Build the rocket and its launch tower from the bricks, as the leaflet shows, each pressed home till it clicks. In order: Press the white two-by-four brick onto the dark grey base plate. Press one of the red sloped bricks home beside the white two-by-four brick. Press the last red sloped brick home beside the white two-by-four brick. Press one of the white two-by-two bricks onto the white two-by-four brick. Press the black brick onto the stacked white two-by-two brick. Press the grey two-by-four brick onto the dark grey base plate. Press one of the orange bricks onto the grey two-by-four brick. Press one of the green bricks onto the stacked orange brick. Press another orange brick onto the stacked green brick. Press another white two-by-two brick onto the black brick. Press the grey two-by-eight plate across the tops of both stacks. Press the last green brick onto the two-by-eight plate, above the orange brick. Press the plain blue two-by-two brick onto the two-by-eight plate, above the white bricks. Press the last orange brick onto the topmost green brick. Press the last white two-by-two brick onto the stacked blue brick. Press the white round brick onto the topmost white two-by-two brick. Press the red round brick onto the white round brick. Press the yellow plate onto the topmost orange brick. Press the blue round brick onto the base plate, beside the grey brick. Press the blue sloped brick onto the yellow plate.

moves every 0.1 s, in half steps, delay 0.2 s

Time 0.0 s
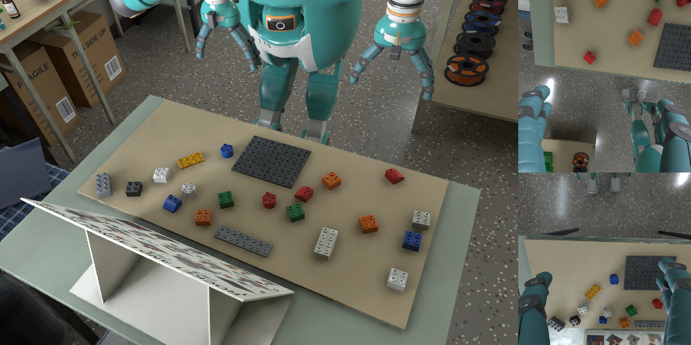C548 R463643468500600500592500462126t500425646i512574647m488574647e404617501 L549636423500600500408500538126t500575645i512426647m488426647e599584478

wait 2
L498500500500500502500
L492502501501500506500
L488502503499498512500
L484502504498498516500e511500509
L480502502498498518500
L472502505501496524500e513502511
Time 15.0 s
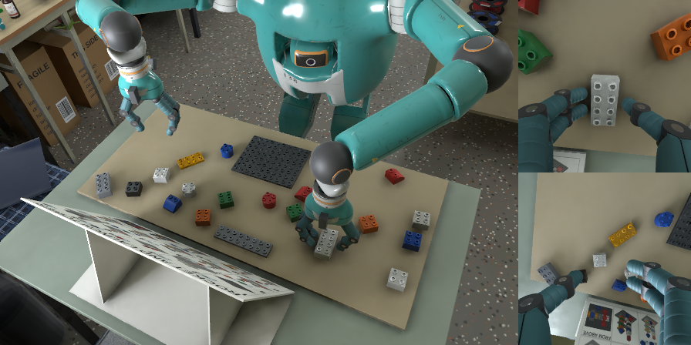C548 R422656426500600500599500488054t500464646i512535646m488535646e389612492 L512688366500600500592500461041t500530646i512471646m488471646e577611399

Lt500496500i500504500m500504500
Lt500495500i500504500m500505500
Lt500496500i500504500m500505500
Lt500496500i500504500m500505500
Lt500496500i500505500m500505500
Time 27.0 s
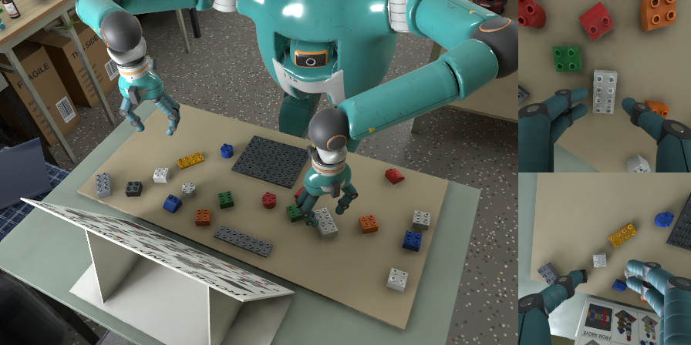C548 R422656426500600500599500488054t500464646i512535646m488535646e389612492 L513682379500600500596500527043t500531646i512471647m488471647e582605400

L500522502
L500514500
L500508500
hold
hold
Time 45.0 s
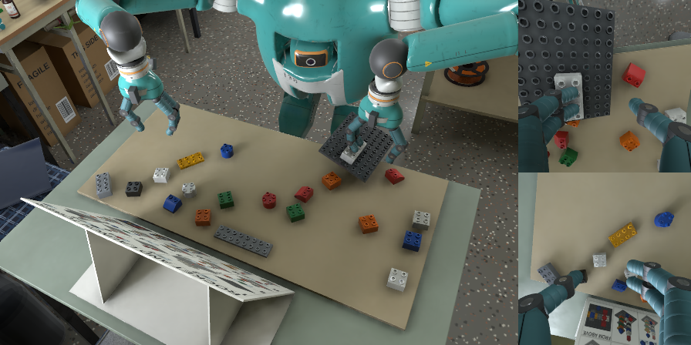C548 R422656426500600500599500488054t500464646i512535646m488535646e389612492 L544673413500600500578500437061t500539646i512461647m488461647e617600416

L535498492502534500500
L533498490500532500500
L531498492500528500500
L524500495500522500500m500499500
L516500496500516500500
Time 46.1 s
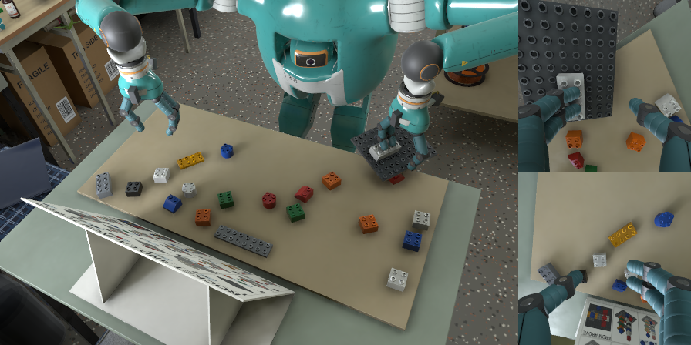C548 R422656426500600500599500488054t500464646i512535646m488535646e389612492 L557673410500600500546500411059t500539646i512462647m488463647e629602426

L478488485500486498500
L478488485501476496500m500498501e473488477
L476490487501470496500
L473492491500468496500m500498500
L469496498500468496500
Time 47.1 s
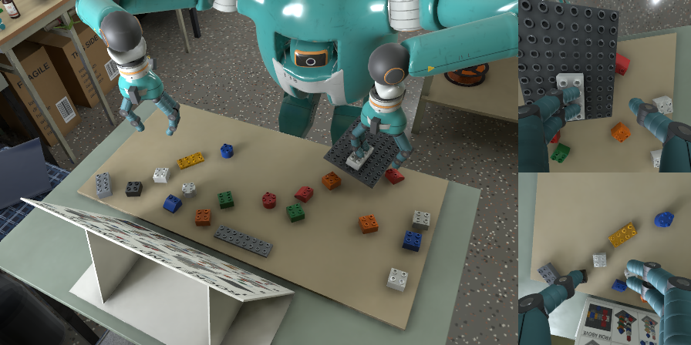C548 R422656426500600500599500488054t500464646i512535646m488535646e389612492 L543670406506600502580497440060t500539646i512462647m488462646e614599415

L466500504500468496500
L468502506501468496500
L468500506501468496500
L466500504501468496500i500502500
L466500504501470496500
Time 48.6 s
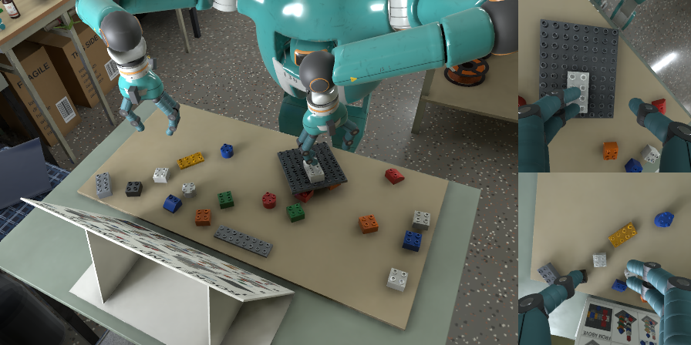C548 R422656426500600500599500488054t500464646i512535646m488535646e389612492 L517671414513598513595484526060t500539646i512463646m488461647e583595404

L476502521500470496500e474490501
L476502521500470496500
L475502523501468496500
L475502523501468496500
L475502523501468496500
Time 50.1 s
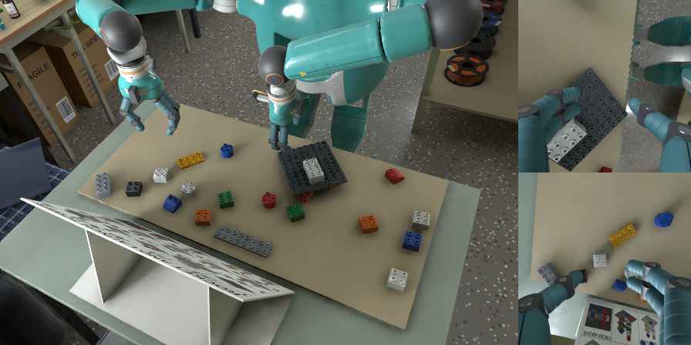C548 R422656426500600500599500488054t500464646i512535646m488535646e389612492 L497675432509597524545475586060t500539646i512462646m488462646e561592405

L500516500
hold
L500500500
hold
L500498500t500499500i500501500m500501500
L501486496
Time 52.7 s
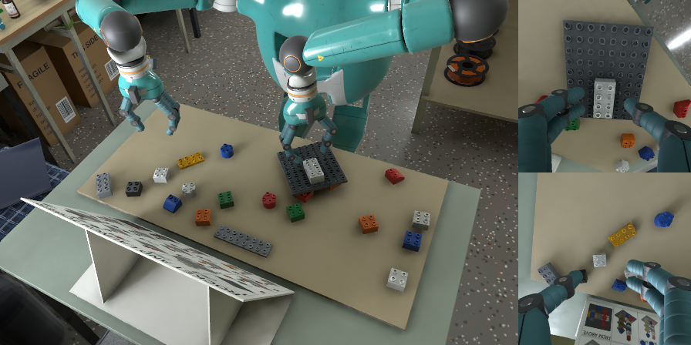C548 R422656426500600500599500488054t500464646i512535646m488535646e389612492 L508674415509599487598494521048t500533645i512468647m488468647e570589405

L500504500
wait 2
L500506500m500501500
L502510498m500501500
L502514498t500496500i500503500m500503500
L501516496t500498500
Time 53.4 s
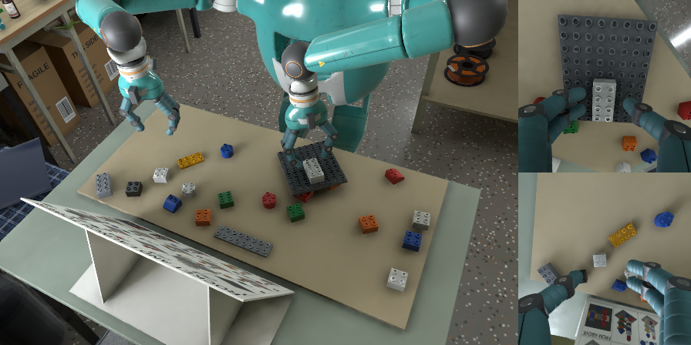C548 R422656426500600500599500488054t500464646i512535646m488535646e389612492 L509677415509599486598494521046t500532645i512469646m488469647e570591404

L500518496t500497500
L500518498t500499500
L502514500
L502508498e498498500
L500504498
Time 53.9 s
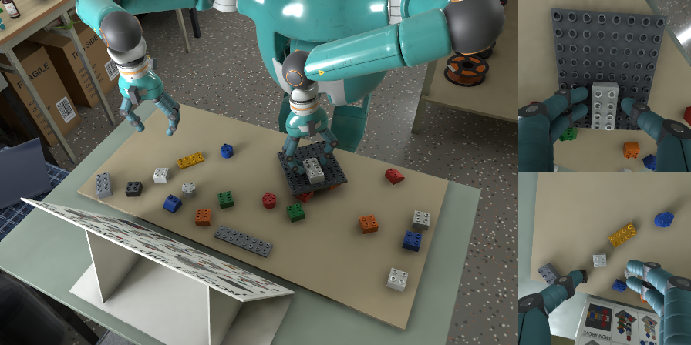C548 R422656426500600500599500488054t500464646i512535646m488535646e389612492 L509681414509599486598494521040t500529645i512472646m488471647e569593403

L500502500
hold
Lt500496500i500504500m500504500
Lt500495500m500505500
L500500500t500495500i500504500m500505500
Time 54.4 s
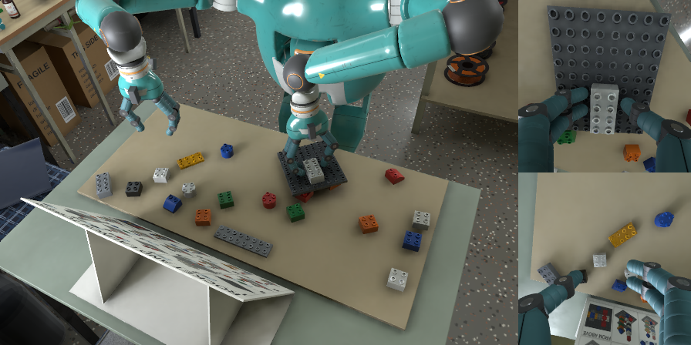C548 R422656426500600500599500488054t500464646i512535646m488535646e389612492 L509682414509599486598494521040t500529645i512472646m488472647e569593403

Lt500495500i500504500m500505500
Lt500495500i500504500m500505500
Lt500495500i500504500m500505500
Lt500495500i500505500m500505500
Lt500497499i500502499m500502499
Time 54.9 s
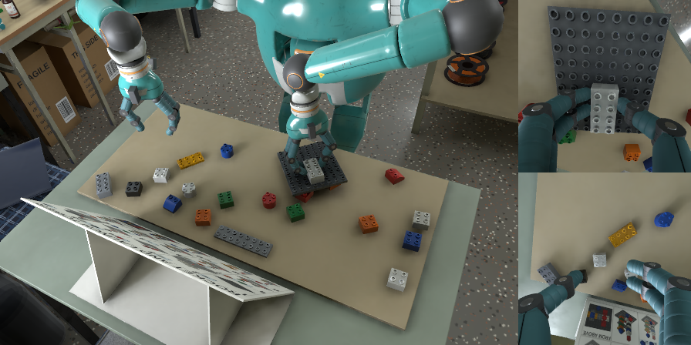C548 R422656426500600500599500488054t500464646i512535646m488535646e389612492 L509682414509599486598494521028t500522645i512477646m488477647e569593403

Lt500493498i500505499m500505499
Lt500489496i500508498m500509497
Lt500489496i500509498
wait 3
L500498500
L500494500
L500490498504500503500
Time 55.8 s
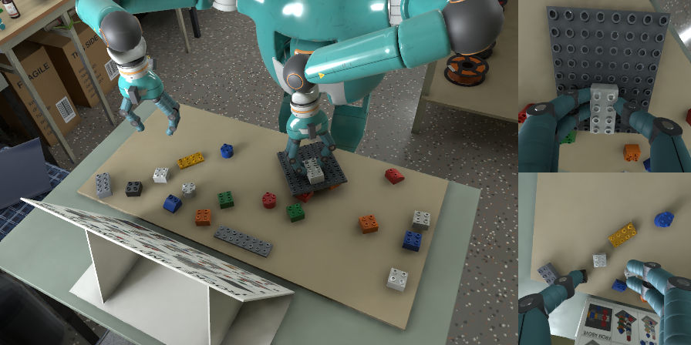C548 R422656426500600500599500488054t500464646i512535646m488535646e389612492 L509682414509599486598494521020t500518645i512480646m488480646e569593403

L500490498507498507500
L500492498509494507500
L498492500511494507500
L496492500511496509500
L496492500509496509500
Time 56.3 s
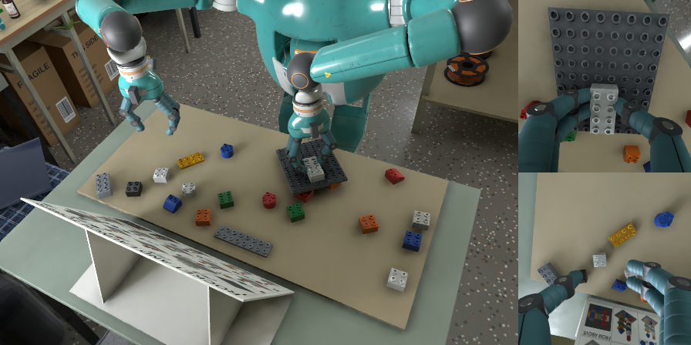C548 R422656426500600500599500488054t500464646i512535646m488535646e389612492 L509680414505599491597497523020t500518645i512480646m488480646e573593403

L498494500507496505500
L498496502504498503500
hold
hold
hold
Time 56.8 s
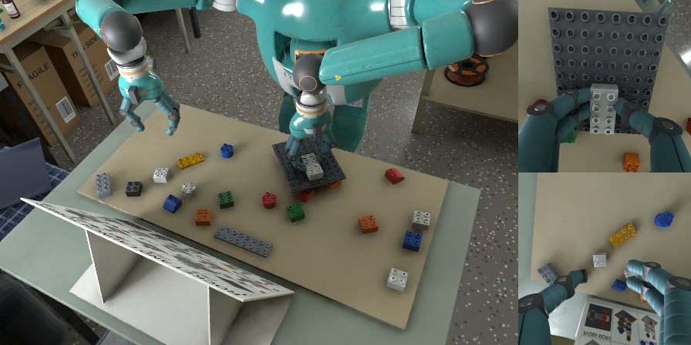C548 R422656426500600500599500488054t500464646i512535646m488535646e389612492 L508679414499600498597501526020t500518645i512480646m488480646e578595403

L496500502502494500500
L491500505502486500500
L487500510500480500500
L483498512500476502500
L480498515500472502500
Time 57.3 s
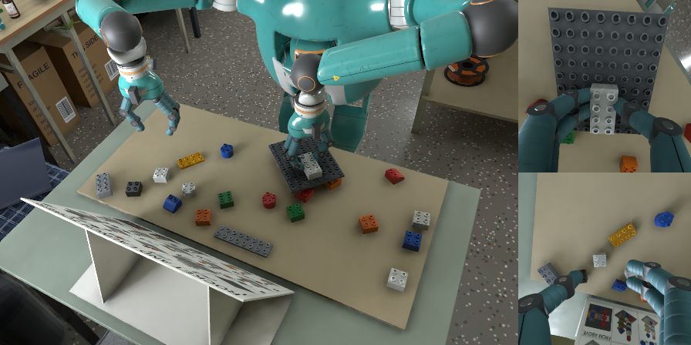C548 R422656426500600500599500488054t500464646i512535646m488535646e389612492 L507679415499600499595501531020t500518645i512480646m488480646e577595403

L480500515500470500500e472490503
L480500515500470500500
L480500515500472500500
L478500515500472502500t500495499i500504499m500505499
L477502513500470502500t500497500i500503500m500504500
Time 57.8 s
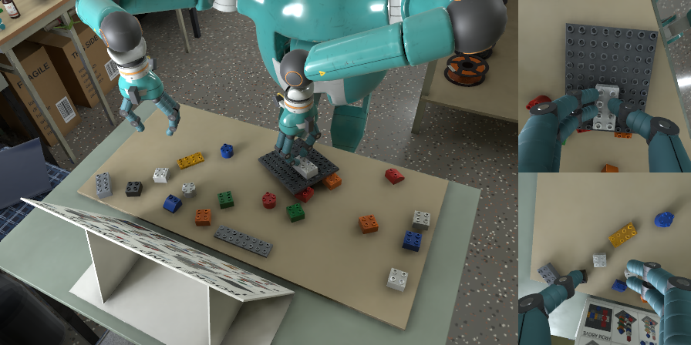C548 R422657426500600500599500488054t500464646i512535646m488535646e389612492 L502679419499600499584501555010t500512643i512485645m488485645e570593403

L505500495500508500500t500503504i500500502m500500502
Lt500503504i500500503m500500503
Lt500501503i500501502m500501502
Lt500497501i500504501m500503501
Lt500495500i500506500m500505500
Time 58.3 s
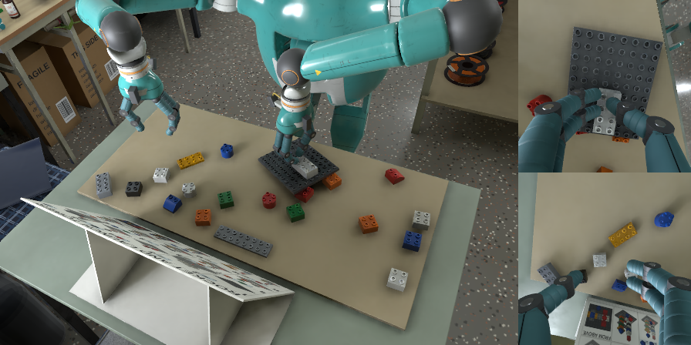C548 R422656426500600500599500488054t500464646i512535646m488535646e389612492 L500679420499600499579502561005t500510645i512488646m488489646e569593403

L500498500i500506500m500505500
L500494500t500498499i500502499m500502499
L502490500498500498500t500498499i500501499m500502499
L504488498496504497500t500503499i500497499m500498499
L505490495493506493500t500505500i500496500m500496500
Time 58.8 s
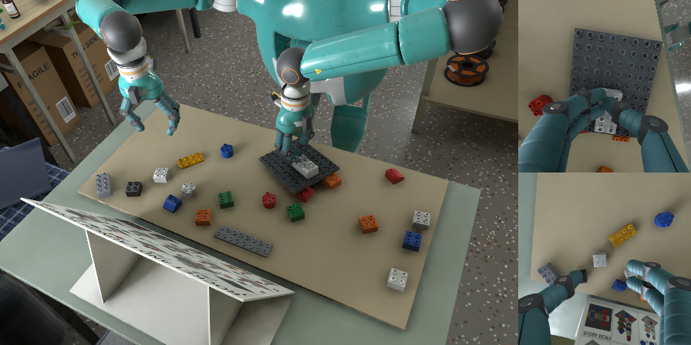C548 R422656426500600500599500488054t500464646i512535646m488535646e389612492 L500678420499600499580502561000t500506645i512494647m488493646e569593403

L511494491491508491500t500515501i500487501m500486501
L514500486489510491500t500507501i500494501m500494501
L515504488489510491500t500512500i500489500m500489500
L513508490491508491500t500514500i500486500m500486500
L507514493495504495500e488496501
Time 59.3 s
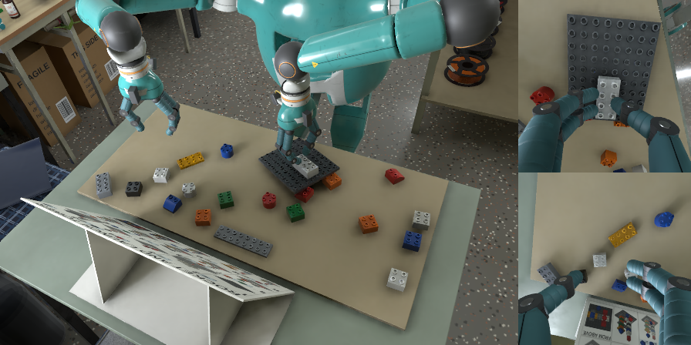C548 R422656426500600500599500488054t500464646i512535646m488535646e389612492 L503676417505599491584501555014t500516645i512485647m488485647e567591404

L504516498
L500514498
L502512500
hold
hold
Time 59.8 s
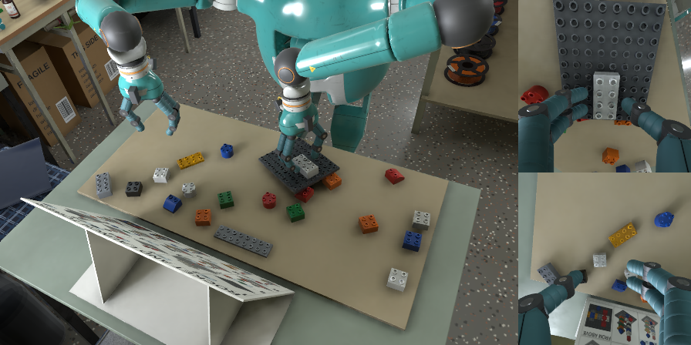C548 R422656426500600500599500488054t500464646i512535646m488535646e389611492 L504680416508599487585500552041t500530645i512471647m488471647e565591404

L500502500t500499500i500501500m500501500
L500506500
L500510500500498500500t500496499i500504499m500504499
L500510500t500498500i500502500m500503500
L502508498t500496499i500503499m500503499
L502506498t500501500i500500501m500499500
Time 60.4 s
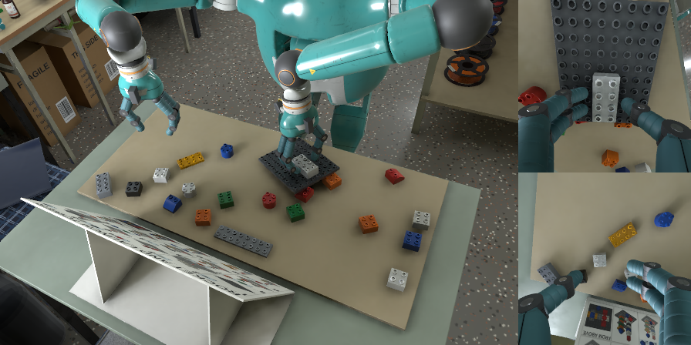C548 R422656426500600500599500488054t500464646i512535646m488535646e389611492 L505681416508599487585500553039t500529645i512472647m488472647e565592404

L500504500t500500501i500501500m500500501
Li500499500m500500501
hold
Lt500496500i500505500m500505500
Lt500494499i500510500m500506499
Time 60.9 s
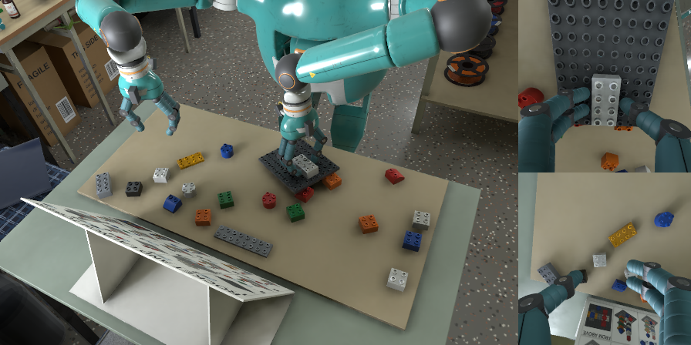C548 R422656426500600500599500488054t500464646i512535646m488535646e389611492 L505683416508599487585500553036t500527645i512474647m488473647e565593404

Lt500494499i500506500m500506499
Lt500499500i500501500m500506500
Lt500497499i500502499m500502499
Lt500493498i500506498m500505498
Lt500487496i500510497m500508497
Lt500487495m500509497
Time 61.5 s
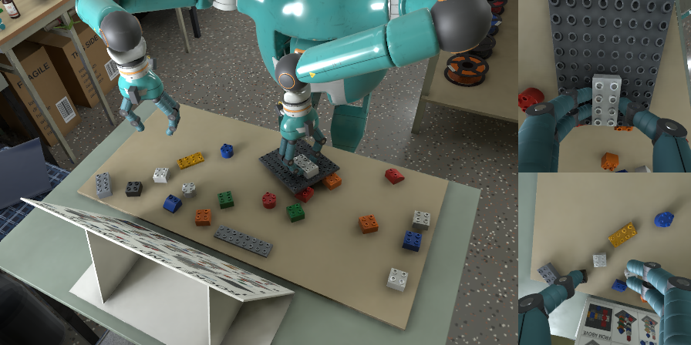C548 R422656426500600500599500488054t500464646i512535646m488535646e389611492 L505683416508599487585500553026t500523645i512480646m488479646e565592404

Lt500487495i500510497m500510497
hold
Lt500488496
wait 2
L498496502
L495494505500498500500
L489496507500494500500
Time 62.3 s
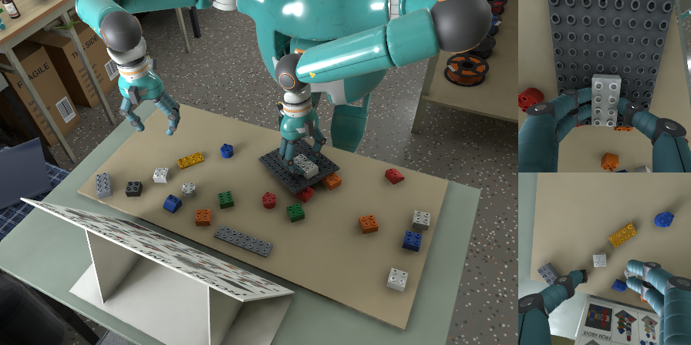C548 R422656426500600500599500488054t500464646i512535646m488535646e389611492 L505683416508599487585500553024t500521645i512480646m488480646e565593404

L483498508500492500500
L479500511500492500500
L479502513500490500500
L479500513500490500500
L479500513500490500500
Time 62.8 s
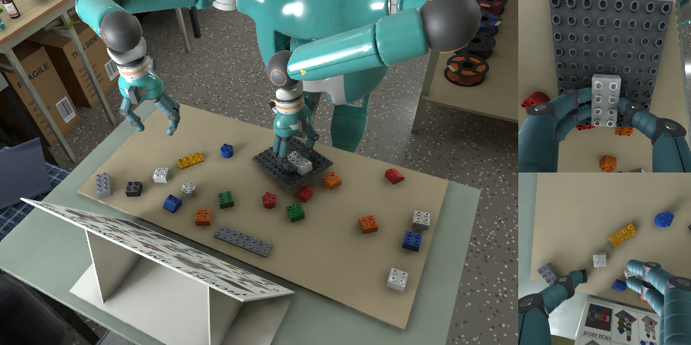C548 R422656426500600500599500488054t500464646i512535646m488535646e389611492 L501682418509599488581500558025t500521645i512480646m488480646e561592404

L479500511500492500500
L483500508500492500500
L487500506500494500500
L491500505500496502500
hold
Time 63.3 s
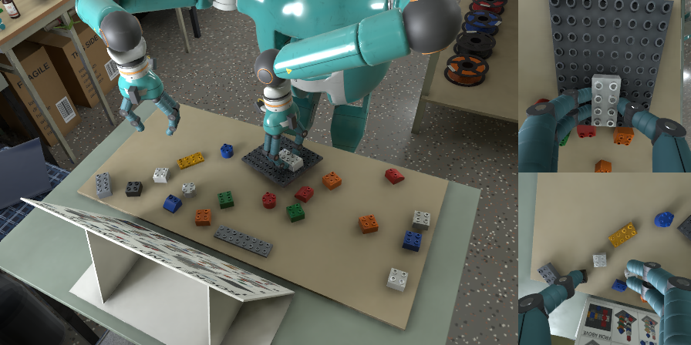C548 R422656426500600500599500488054t500464646i512535646m488535646e389611492 L496682421510599489576500565025t500521645i512480646m488480646e554593405

hold
L500500500
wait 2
L498500500502496500500
L498502502502492502500
L498504502502490504500
L498506502503486506500e504498501
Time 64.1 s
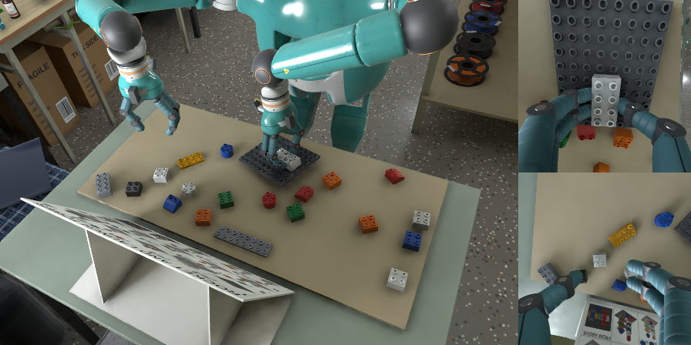C548 R422656426500600500599500488054t500464646i512535646m488535646e389611492 L494682421510599489574500567025t500521645i512480646m488480646e553593405

L497506504505484505500
L497504506505484505500
L497502504503484508500
L499506504503484508500
L499506504505484505500
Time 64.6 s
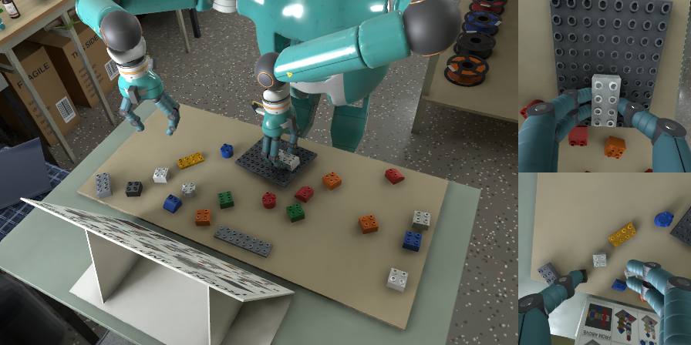C548 R422656426500600500599500488054t500464646i512535646m488535646e389612492 L494684423506600494564501577025t500521645i512480646m488480646e554594405

L499506504505484505500
L499506504505484505500
L499506504505486505500
L497506504503486506500
L497506504503488506500
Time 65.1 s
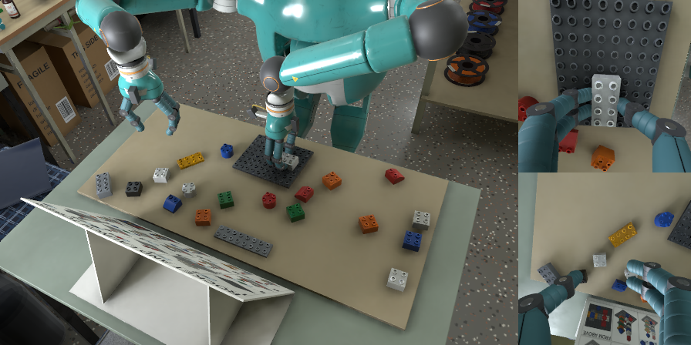C548 R422656426500600500599500488054t500464646i512535646m488535646e389612492 L493686424501600499551501586025t500521645i512480646m488480646e557595404

L498506502502490504500
L500504502502494504500
hold
L500502500500500500500
hold
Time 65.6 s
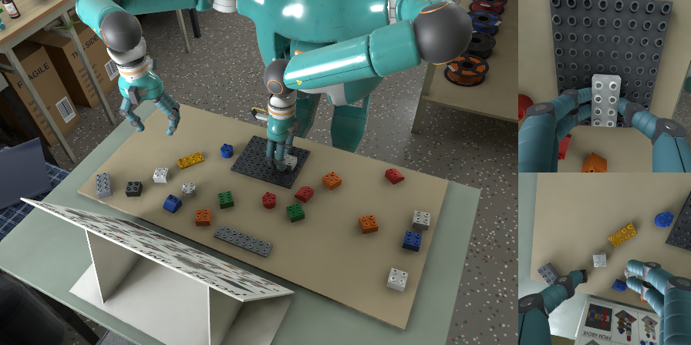C548 R422656426500600500599500488054t500464646i512535646m488535646e389612492 L492687425497600501543501590024t500521645i512480646m488480646e558597403

Li500510497
Lt500489496
hold
hold
L500502502
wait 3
L500500500t500495499i500504499m500504499
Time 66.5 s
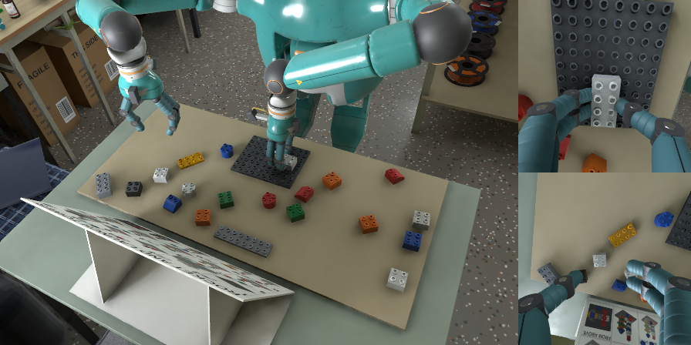C548 R422656426500600500599500488054t500464646i512535646m488535646e389612492 L492687425497600500543501590020t500519644i512482646m488481646e558597403

L500498500t500501500i500499500m500499500
Lt500504500i500496500m500497500
L500496498t500501500i500499500m500499500
L500492498t500501500i500498500m500499500
L500488498t500502500i500497500m500497500
L500480500t500510500i500490500m500490500
L502470500t500512500
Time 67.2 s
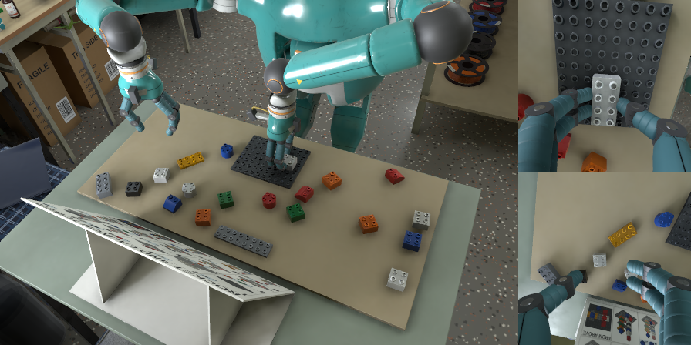C548 R422656426500600500599500488054t500464646i512535646m488535646e389612492 L492686425497600500543501590025t500522645i512479646m488479646e559596403

L502464500t500508500e509476507
L500464500
L498478500t500500501m500499501
L500496500
hold
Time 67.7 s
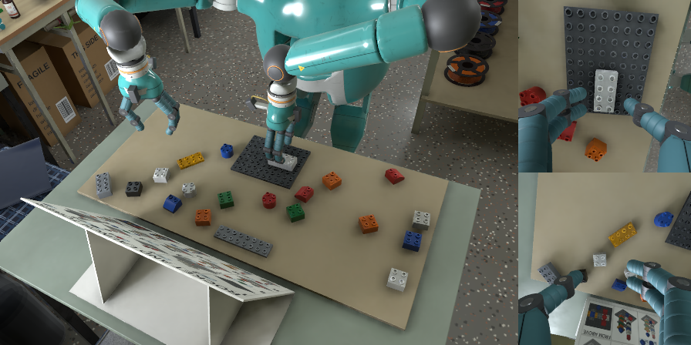C548 R422656426500600500599500488054t500464646i512535646m488535646e389611492 L493678425496600500543501590046t500533645i512470646m488470646e561592404

hold
hold
hold
L500498500
hold
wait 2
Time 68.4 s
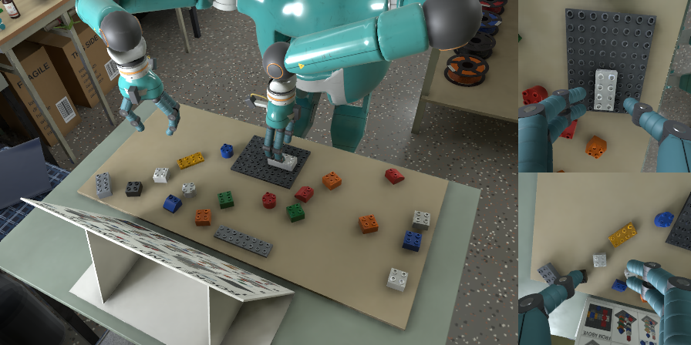C548 R422656426500600500599500488054t500464646i512535646m488535646e389612492 L493677425497600500543501590046t500532646i512470646m488469647e561591404

L508498497500508500500t500501500i500499501m500499500
L515494494500516500500t500502500i500497501m500497500
L523490493500524500500i500497500
L529488492500532500500t500503500i500497500m500496500
L531490490498534500500
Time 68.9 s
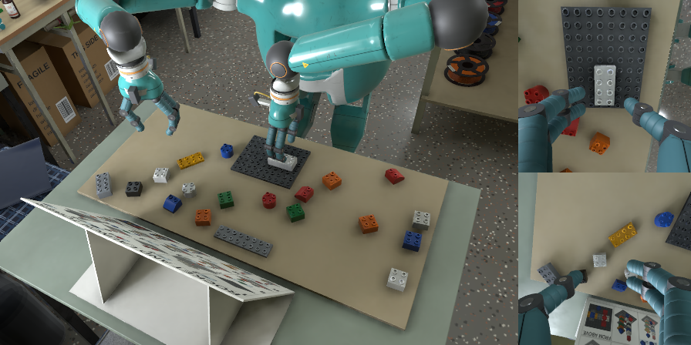C548 R422656426500600500599500488054t500464646i512535646m488535646e389612492 L495676424497600501551501586048t500533646i512468647m488468647e563591404

L533492490498536498500t500504500i500497500m500497500
L535494492500538498500i500497500m500497500
L535494494500536500500t500503500i500496500m500497500e539498503
L535498492500536500500t500503500m500497500
L537500491500538498500t500504500i500496500m500496500
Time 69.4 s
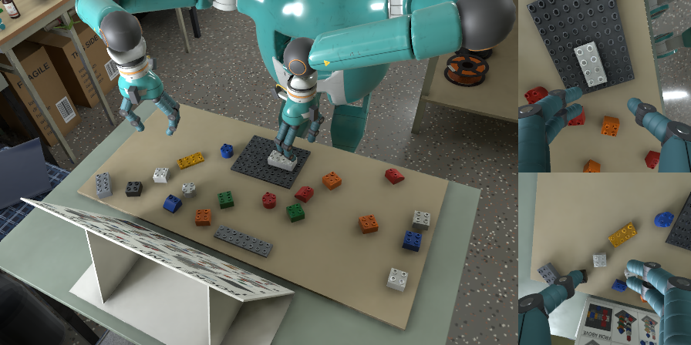C548 R422656426500600500599500488054t500464646i512535646m488535646e389612492 L504674421497600501577502564056t500537646i512464647m488464647e573592404

L537500489500538498500
L537500489500536500500t500503500i500496500m500496500
L537500491500536500500t500502500
L537502493500536500500t500504500i500496500m500496500
L537502491498536500500
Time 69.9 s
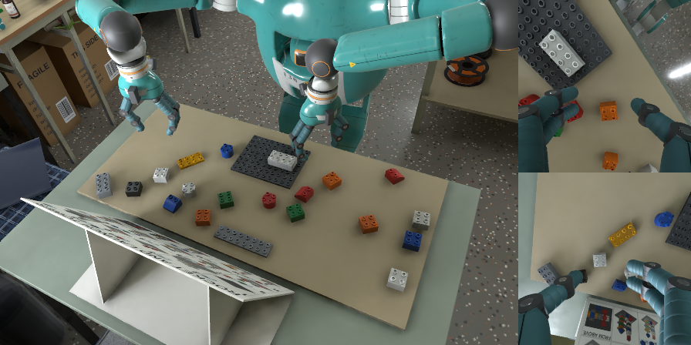C548 R422656426500600500599500488054t500464646i512535646m488535646e389612492 L514674419498600501594502533065t500542646i512459647m488459647e585594404

L537502489498538498500t500504500i500496500m500496500e535502510
L535504492500538498500
L535504494500536500500t500503500i500496500m500497500
L537502491500536500500
L537502491500536498500t500504500i500497500m500497500
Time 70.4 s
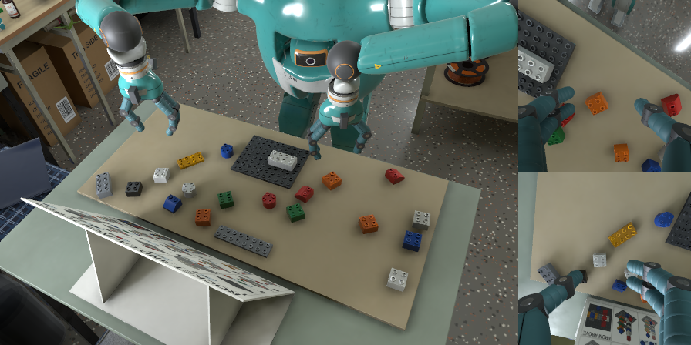C548 R422656426500600500599500488054t500464646i512535646m488535646e389612492 L524674417498600501600502498074t500546646i512455647m488455647e596595407

L535502492498536498500m500497500
L535500492498538500500t500504500i500497500m500496500
L537500491500538500500
L537502491500536498500t500503500i500496500m500496500
L537502491500536498500
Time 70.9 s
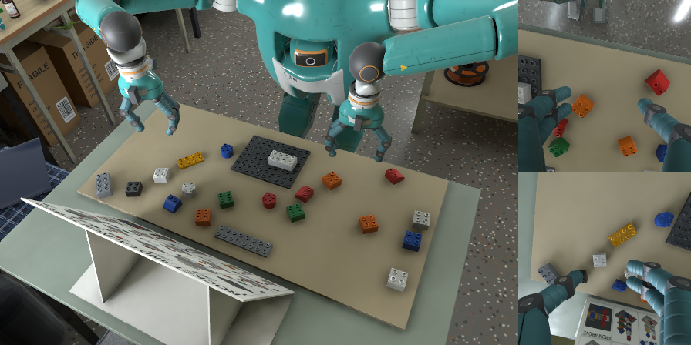C548 R422656426500600500599500488054t500464646i512535646m488535646e389612492 L534675414499600501593501464083t500551646i512451647m488451647e607598411

L537502491500536500500t500503500i500496500m500497500e535500524
L537500491500538500500m500497500
L535500490498538500500t500503500i500497500m500497500
L537502489498536500500t500503500i500497500m500497500
L537502491500536498500t500504500i500496500m500497500
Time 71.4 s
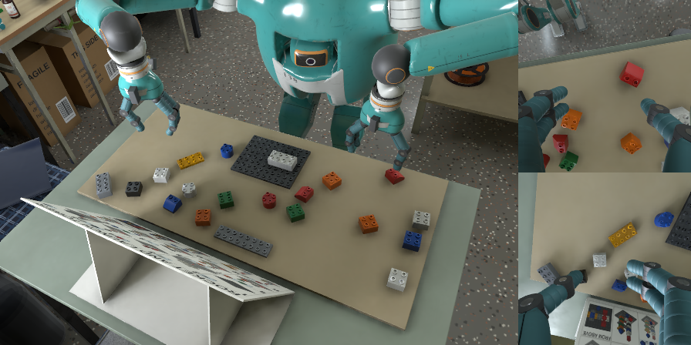C548 R422656426500600500599500488054t500464646i512535646m488535646e389612492 L545675412499600501575501433091t500554646i512447647m488447647e617599417

L535502494500534498500
L531502492500530500500m500497500
L524500495500524500500
L516500496500516498500
L508500499500508498500
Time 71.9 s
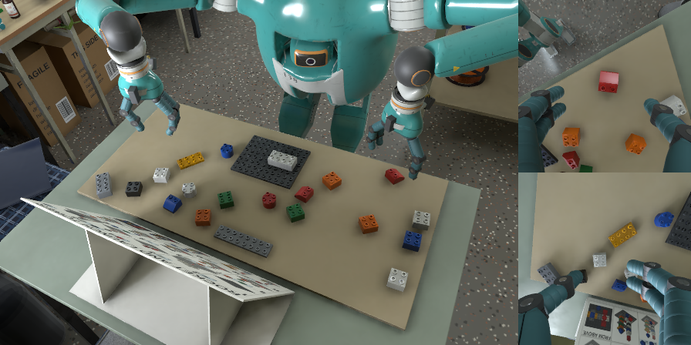C548 R422656426500600500599500488054t500464646i512535646m488535646e389612492 L554675410499600500551501414098t500558646i512443647m488443647e626601423

hold
L500500500
hold
Lt500501500
Lt500503500i500497500m500498500
Lt500508500i500492500m500492500
Lt500513500i500488500m500488500
Lt500512500i500489500m500487499
